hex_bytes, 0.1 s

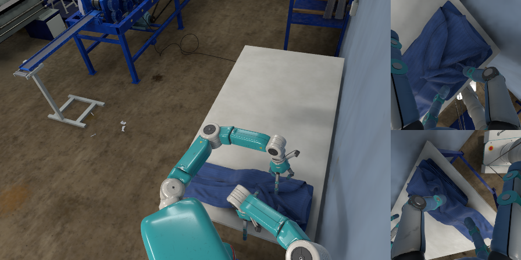R 107 1108 529, 24 96 15, -89 16 43, 45, tips 0 -29 123, 93 0 111, 0 29 123, -96 0 109. L 270 1163 736, 20 98 -8, 89 -21 -41, 35, tips 0 24 123, 96 0 108, 0 -24 123, -96 0 108. Base. Camera 1425, -8 74 67, 99 11 0

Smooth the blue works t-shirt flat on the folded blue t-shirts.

800800800800800800A428008008008008008008008008008008008007CF8118498137FA808B7080080D800800800800800800800800800800800800800
